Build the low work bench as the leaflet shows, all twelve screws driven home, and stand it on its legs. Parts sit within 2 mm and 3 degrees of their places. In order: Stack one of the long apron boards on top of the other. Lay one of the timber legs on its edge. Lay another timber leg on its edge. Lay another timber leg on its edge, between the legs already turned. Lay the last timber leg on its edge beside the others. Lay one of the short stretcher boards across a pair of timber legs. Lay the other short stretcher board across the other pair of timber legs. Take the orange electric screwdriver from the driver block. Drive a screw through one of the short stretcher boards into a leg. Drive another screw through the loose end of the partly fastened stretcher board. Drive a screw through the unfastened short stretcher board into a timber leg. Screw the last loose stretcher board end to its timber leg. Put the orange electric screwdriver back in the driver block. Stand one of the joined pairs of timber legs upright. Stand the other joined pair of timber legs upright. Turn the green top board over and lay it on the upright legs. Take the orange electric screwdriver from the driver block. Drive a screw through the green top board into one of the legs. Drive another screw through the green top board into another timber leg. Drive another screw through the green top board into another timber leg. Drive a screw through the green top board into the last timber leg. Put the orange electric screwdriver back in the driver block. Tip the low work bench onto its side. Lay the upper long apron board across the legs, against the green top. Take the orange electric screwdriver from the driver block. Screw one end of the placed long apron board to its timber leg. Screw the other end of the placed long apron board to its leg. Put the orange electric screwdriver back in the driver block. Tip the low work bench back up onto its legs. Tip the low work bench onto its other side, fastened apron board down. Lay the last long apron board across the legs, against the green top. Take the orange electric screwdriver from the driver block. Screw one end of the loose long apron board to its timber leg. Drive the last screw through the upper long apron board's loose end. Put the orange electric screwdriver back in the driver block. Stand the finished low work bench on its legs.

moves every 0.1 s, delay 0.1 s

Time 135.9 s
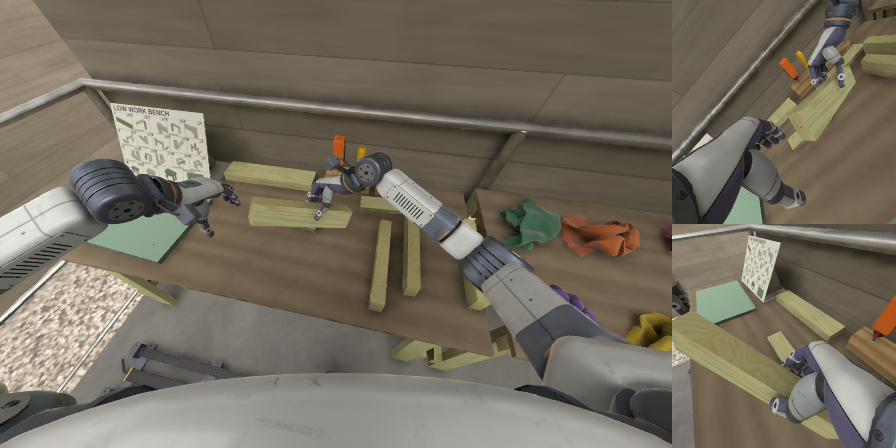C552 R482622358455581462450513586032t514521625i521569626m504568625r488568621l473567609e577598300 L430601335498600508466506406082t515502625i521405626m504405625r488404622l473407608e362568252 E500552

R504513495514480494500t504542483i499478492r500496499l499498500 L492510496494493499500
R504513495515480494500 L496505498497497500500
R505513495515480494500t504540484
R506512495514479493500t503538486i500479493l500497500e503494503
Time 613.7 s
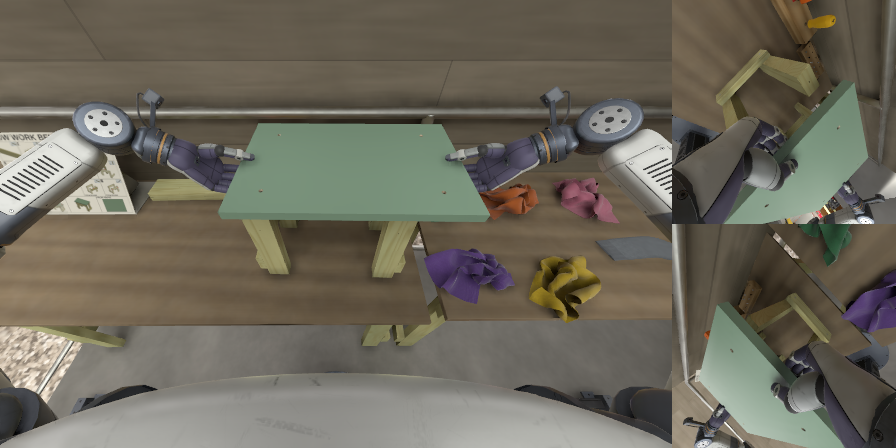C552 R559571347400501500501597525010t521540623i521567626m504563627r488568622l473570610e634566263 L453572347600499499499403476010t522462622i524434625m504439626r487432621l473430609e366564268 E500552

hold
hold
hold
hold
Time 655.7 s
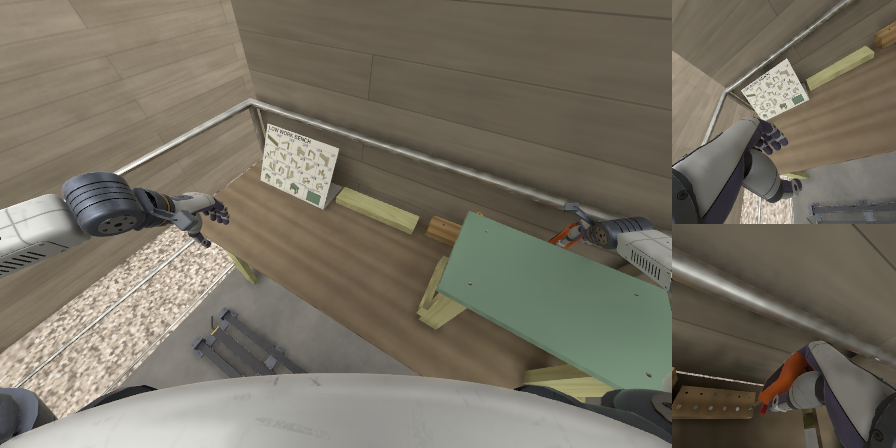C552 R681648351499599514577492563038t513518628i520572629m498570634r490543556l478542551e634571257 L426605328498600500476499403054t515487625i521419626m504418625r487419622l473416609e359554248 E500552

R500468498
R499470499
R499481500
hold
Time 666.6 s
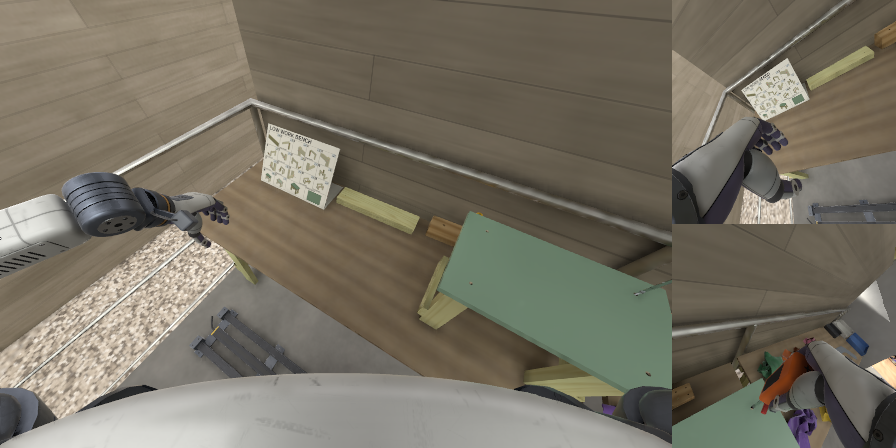C552 R679587300509599512600491501038t512519628i521572629m498571634r490543556l478542551e636530212 L427605328499600500476500403054t515487625i521419626m504418625r487419622l473416609e360554248 E500552

R502514501
R502514501
R502515501
R502515501
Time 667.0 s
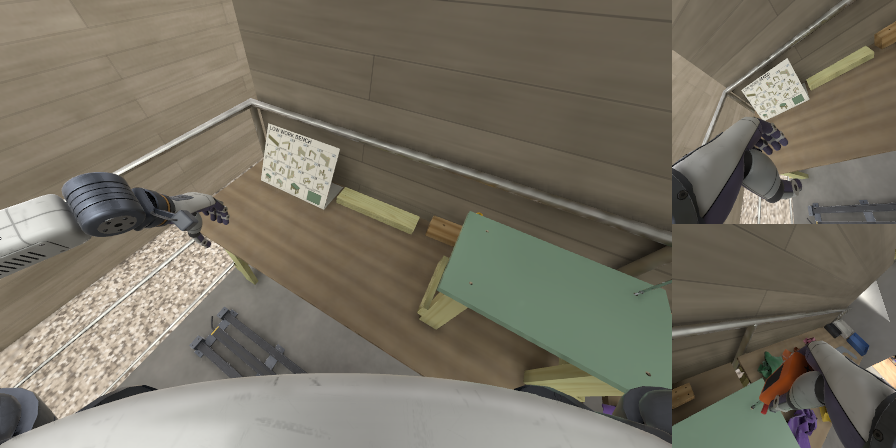C552 R679587300509599512600491501038t512519628i521572629m498571634r490543556l478542551e636530212 L427605328499600500476500403054t515487625i521419626m504418625r487419622l473416609e360554248 E500552

R502515501
R502515501
R502516501
hold
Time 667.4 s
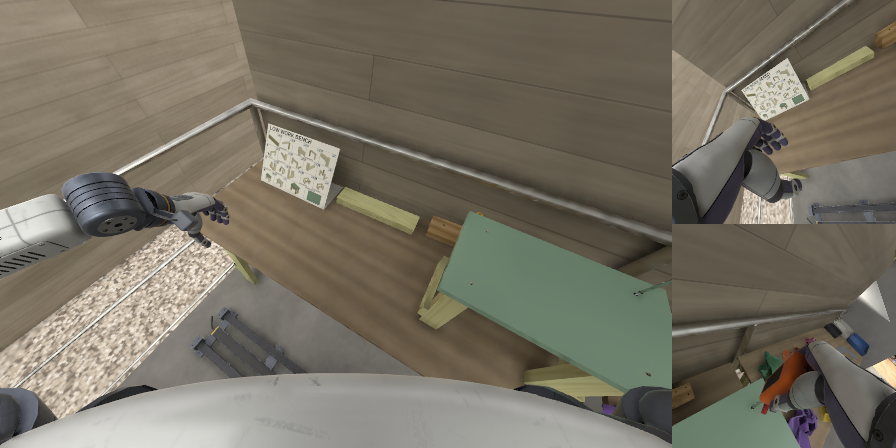C552 R679587300509599512600491501038t511519628i521572629m498571634r490543556l478542551e636530212 L427605328499600500476500403054t515487625i521419626m504418625r487419622l473416609e360554248 E500552

R502515501
hold
hold
hold
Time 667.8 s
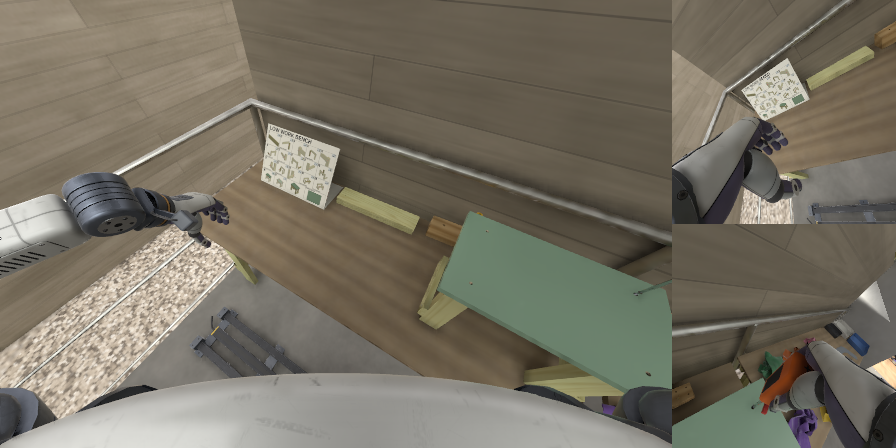C552 R679588300509599512600491501038t511519628i521572629m498571634r490543556l478542551e636530212 L427605328499600500476500403054t515487625i521419626m504418625r487419622l473416609e360554248 E500552

R503515501
hold
R502515501
R502516501
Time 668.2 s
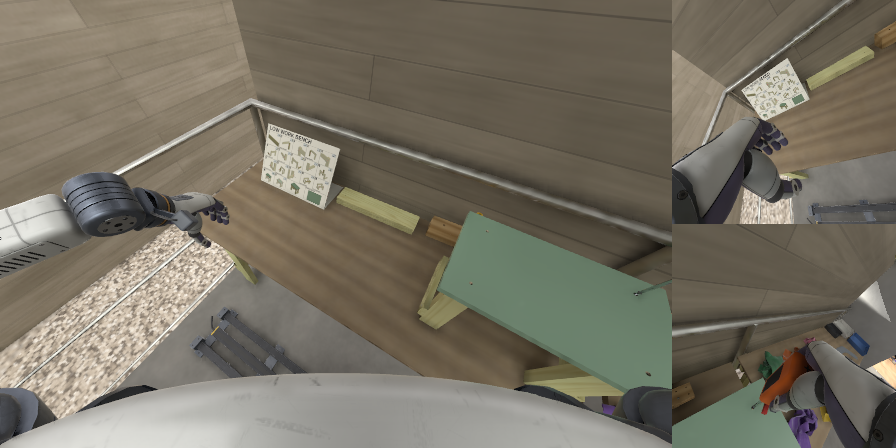C552 R679588301509599512600491501038t511519628i521572629m498571634r490543556l478542551e636530212 L427605328499600500476500403054t515487625i521419626m504418625r487419622l473416609e360554248 E500552

Rm501488498
R502516500
Rm501487499
hold
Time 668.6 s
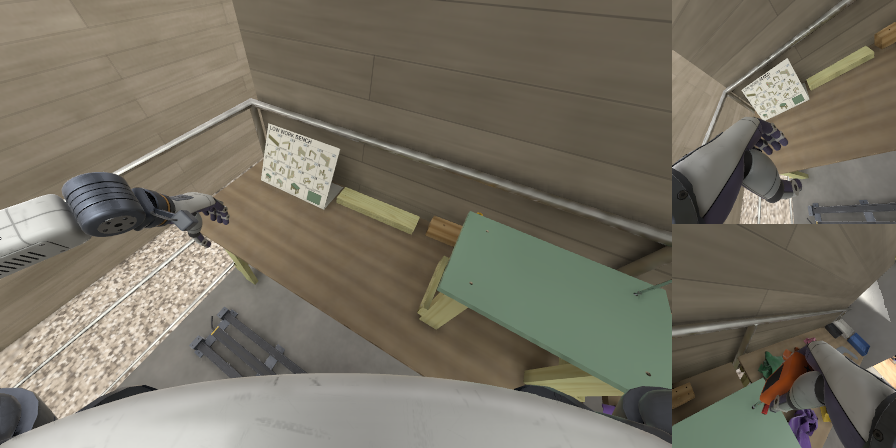C552 R679588301509599512600491501038t511519628i521572629m497571634r490543556l478542551e636530212 L427605328499600500476500403054t515487625i521419626m504418625r487419622l473416609e360554248 E500552

hold
hold
R502516500
hold
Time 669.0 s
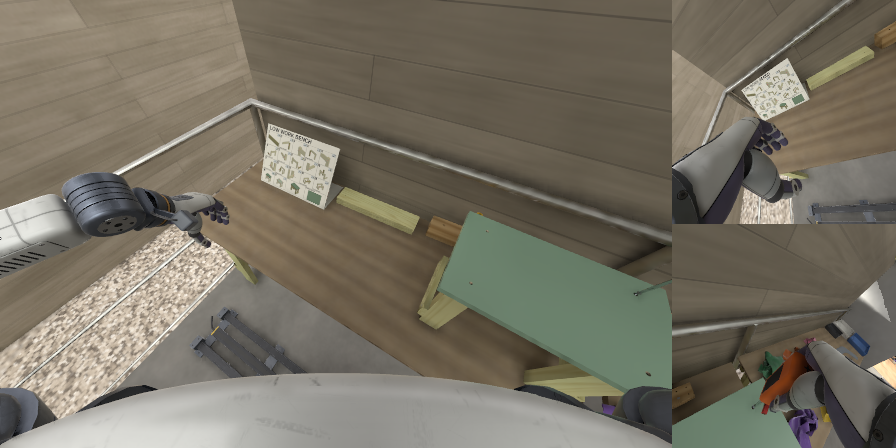C552 R679588300509599513600491502038t511519628i521572629m496571635r490543556l478542551e636530212 L427605328499600500476500403054t515487625i521419626m504418625r487419622l473416609e360554248 E500552

hold
R502516500
hold
hold
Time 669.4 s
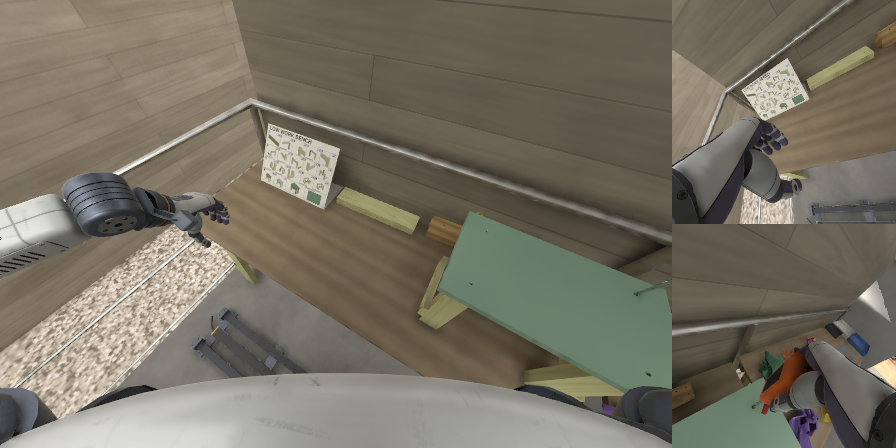C552 R679588300509599513600491502038t511519628i521572629m496571635r490543556l478542551e636530212 L427605328499600500476500403054t515487625i521419626m504418625r487419622l473416609e360554248 E500552

R503516500
R503516501
hold
R503516501
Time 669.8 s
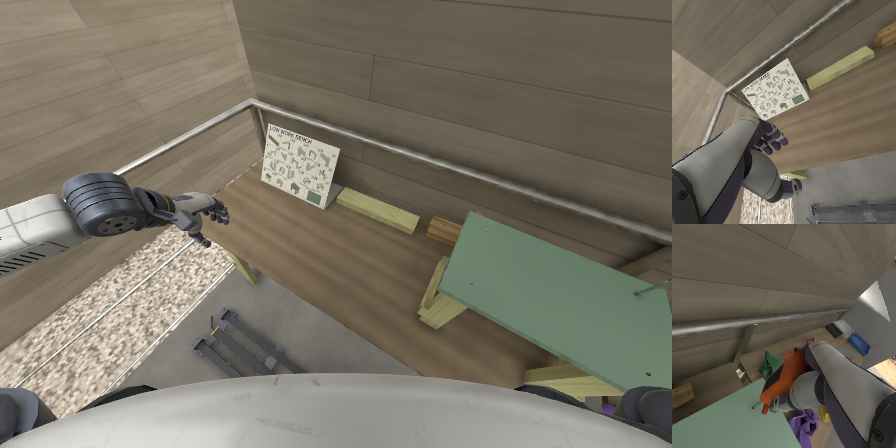C552 R679589300509599513600491502038t511519628i521572629m496571635r490543556l478542551e636530212 L427605328499600500476500403054t515487625i521419626m504418625r487419622l473416609e360554248 E500552

R503516501
hold
R503516501
hold
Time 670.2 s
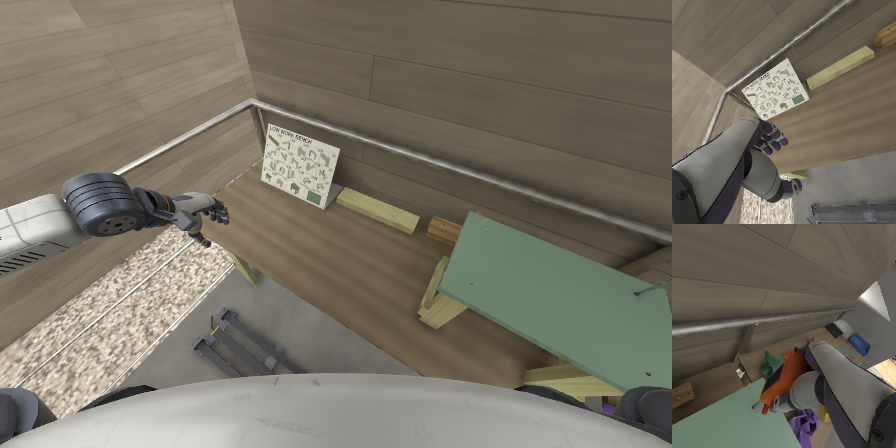C552 R679589300509599513600491502038t511519628i521572629m496571635r490543556l478542551e636530212 L427605328499600500476500403054t515487625i521419626m504418625r487419622l473416609e360554248 E500552

R502517501
hold
hold
R503517500
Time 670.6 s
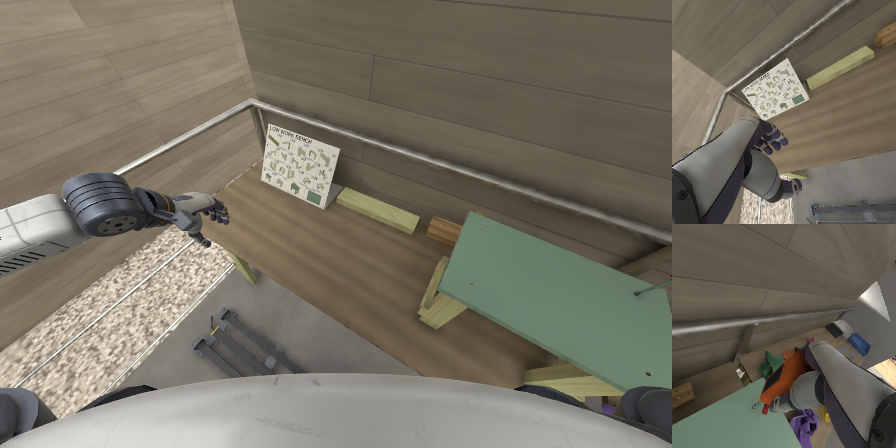C552 R679589301509599513600491502038t511519628i521572629m496571636r490543556l478542551e636530212 L427605328499600500476500403054t515487625i521419626m504418625r487419622l473416609e360554248 E500552

R503518500
R503518500
hold
hold
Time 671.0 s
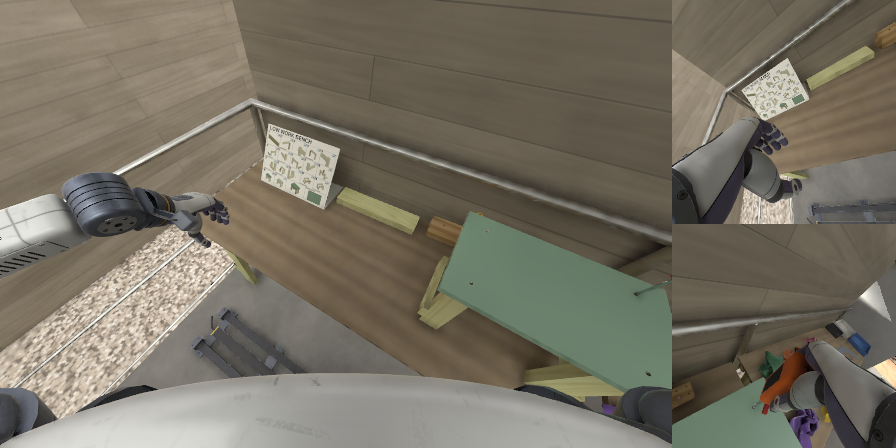C552 R679589300509599513600491502038t511519628i521572629m496571636r490543556l478542551e636530212 L427605328499600500476500403054t515487625i521419626m504418625r487419622l473416609e360554248 E500552

hold
R503518500
hold
R503518500
